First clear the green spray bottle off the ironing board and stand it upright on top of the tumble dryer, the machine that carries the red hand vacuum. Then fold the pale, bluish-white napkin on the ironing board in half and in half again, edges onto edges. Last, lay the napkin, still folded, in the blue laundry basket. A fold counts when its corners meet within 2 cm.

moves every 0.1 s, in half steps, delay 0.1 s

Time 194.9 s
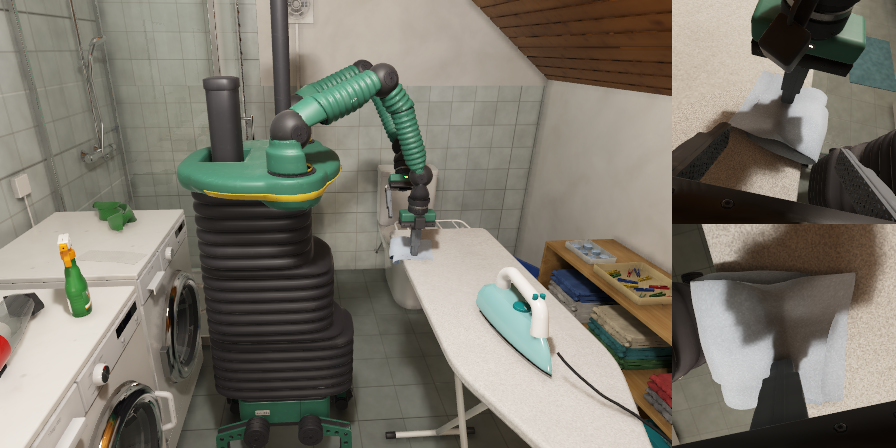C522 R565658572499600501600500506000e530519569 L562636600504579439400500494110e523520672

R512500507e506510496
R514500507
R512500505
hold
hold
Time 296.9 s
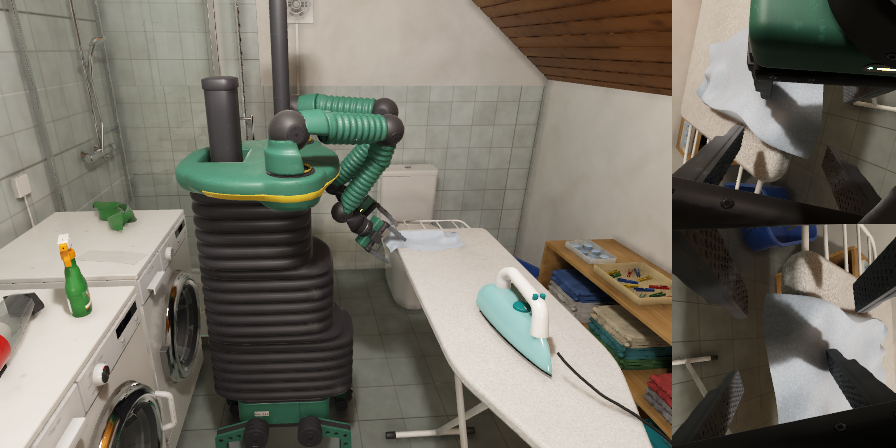C522 R554667599573564526560423521088e537554568 L548658614574567491433574495084e537547606

hold
R498490502 L500500500500500498500
R496480500500500502500 L500502500500500498503
R497478490502504502500 L500502500500500498500
R493482481504508502500 L500502500
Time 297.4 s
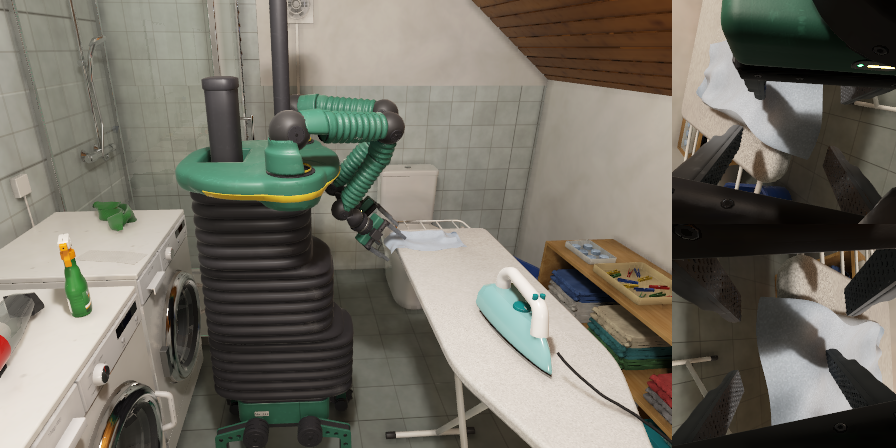C522 R554665599572564526561423521088e537552568 L548659614575566491434575495087e537548606

R494486475506512502500 L500502500500500498500
R492490473506512500500 L500502500
R492492473506512500500 L500504500500500498500
R492492475506512502500 L500504500
R492492477506512502500 L500502500500500498500
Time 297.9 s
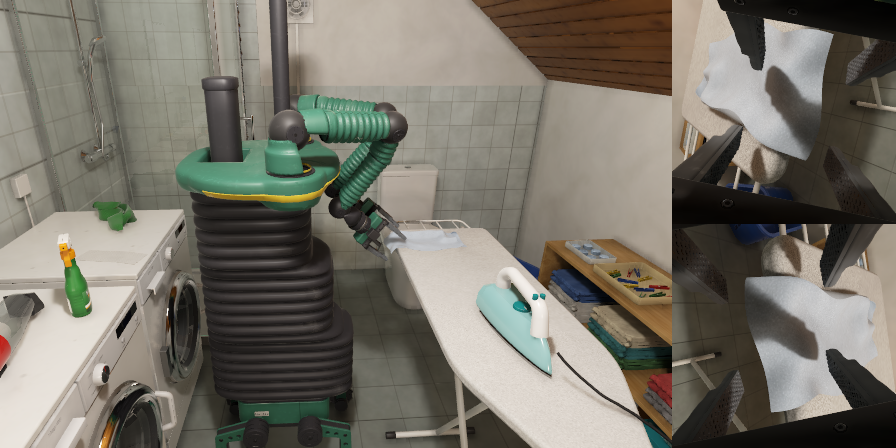C522 R552663592574564521564424510088e539552564 L549660614576565491435576495087e537550606

R493494481506510500500 L500502500500500496500
R497496488
R498496496
hold
hold
R510498501 L510502499
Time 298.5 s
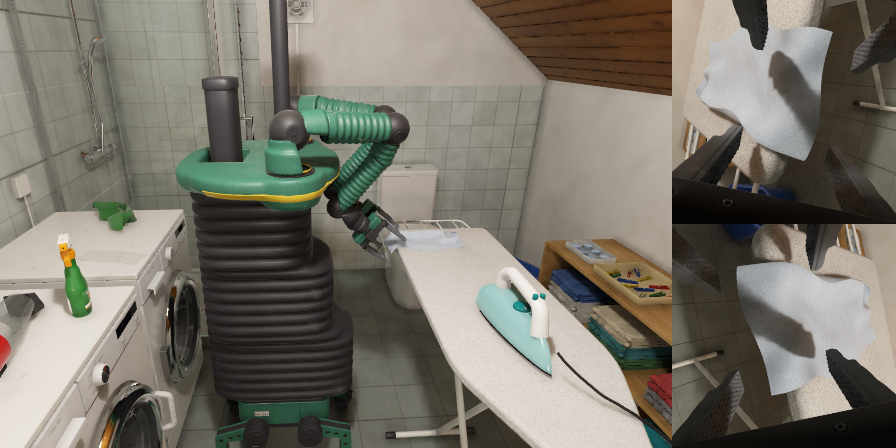C522 R551662589574564519565424505088e539552562 L549661614577563491436577495087e537553606

R524498502 L522504500
R530494502 L526500500
R524488502500500500488 L524494500500500500489
R508482501 L508484501
R492476499500500500475 L492474499500500500479
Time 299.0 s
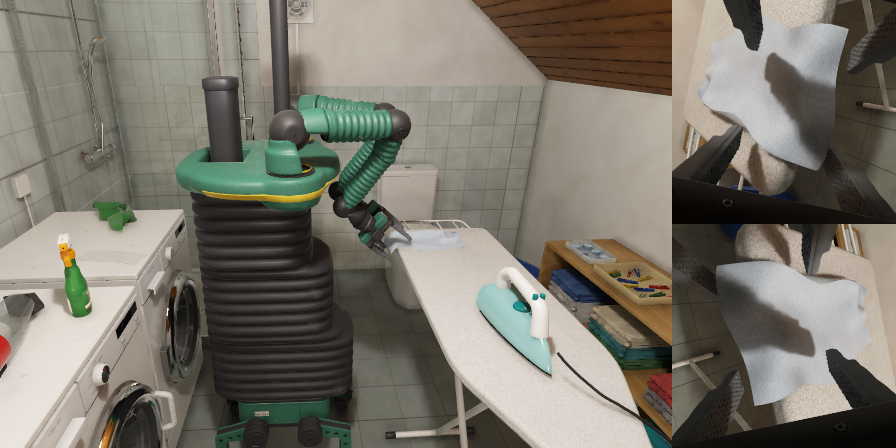C522 R557661590574564519565424505085e540549561 L555662614577563491436577495081e538550607

R484476499 L482472499
R482480499500500500481 L482476499500500500481
R482490499 L484486499
R484496499500500500478 L488494497500500500478
R486500499 L488500497
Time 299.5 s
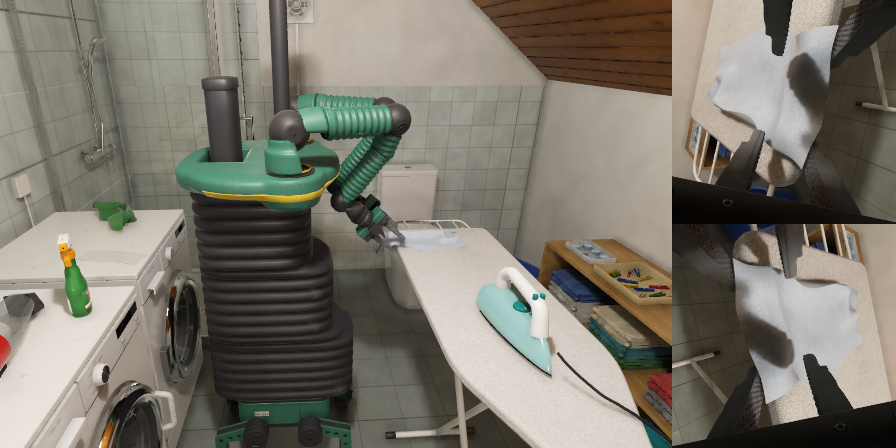C522 R554657590574565519565424505043e540546561 L552656614577564491436577495043e537546606

R488502499500502500482 L488502499500500500482
R488504499 L488504499
R490504499500500498495 L488504499500500500495
R492504499500500498495 L490504499500500500495
R492504499
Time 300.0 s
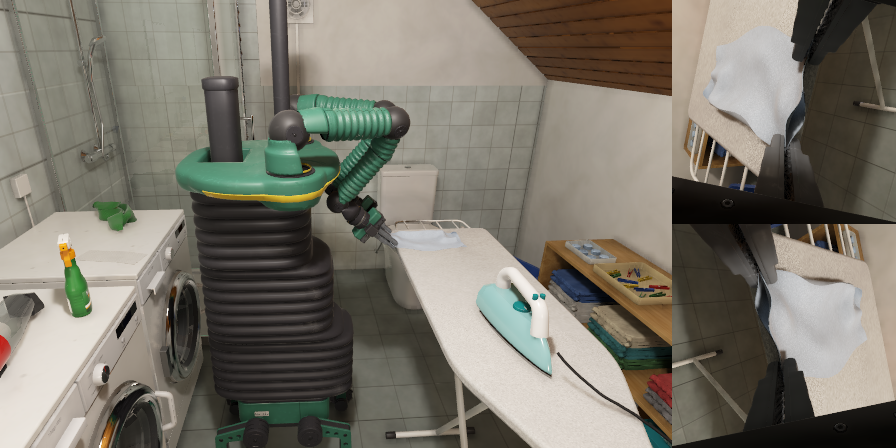C522 R551658590575564519564424504004e539548562 L549657614576564491436576495003e537549605

L496500498
R494502498
R494502498500498502490
L498498500
hold
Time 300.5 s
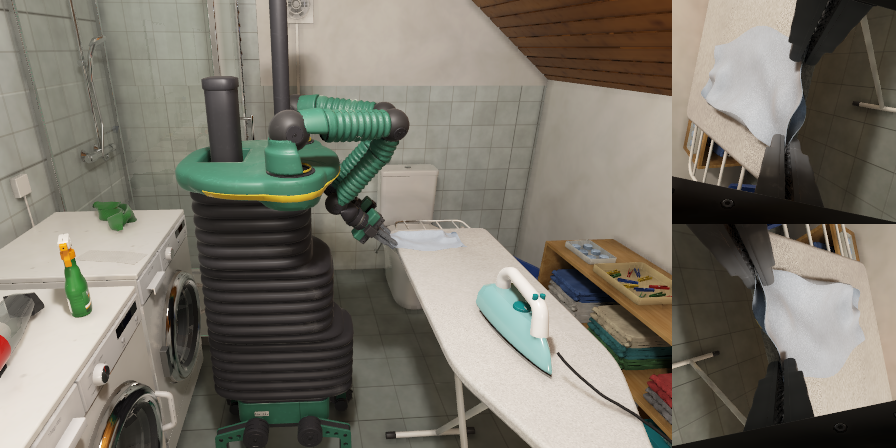C522 R551658589576563519563423504004e539550563 L548658614577564491436576495004e537550605

R494502500500500506500
R496498500499500512500 L500492500500500506500
R496492500497500520500 L500486500499500514500
R494486498496500526500 L500480500498502522500
R494482498498500532500 L500476498498502528500
